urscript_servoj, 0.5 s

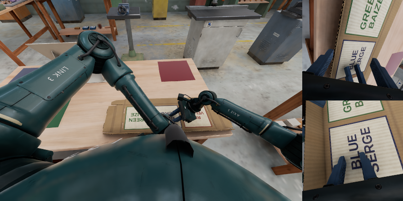R joints 47 34 -71 88 -90 61 -65, 421 -46 18, -14 60 -78, 97 24 1, 30. L joints 89 -1 -126 118 48 -88 55, 345 17 71, 56 14 -82, 79 20 58, 80. Torso joints 479. Base. Head 10 52. Camera 102 13 560, 61 11 -79, 17 -98 0
servoj([0.8179, 0.5943, -1.2381, 1.5274, -1.5677, 1.0676, -1.1417]) # right
rq_move(185) # right
servoj([1.5536, -0.0115, -2.1917, 2.0660, 0.8351, -1.5310, 0.9615]) # left
rq_move(70) # left
set_torso([0.479])
set_base([0.000, 0.000, 0.0000])
set_head([0.1751, 0.9074])

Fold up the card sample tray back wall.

servoj([0.8021, 0.5733, -1.2473, 1.4813, -1.5751, 1.0533, -1.1707]) # right
servoj([1.5554, -0.0075, -2.1911, 2.0624, 0.8369, -1.5243, 0.9546]) # left
set_torso([0.478])
set_base([0.000, 0.000, 0.0004])
set_head([0.1728, 0.9067])
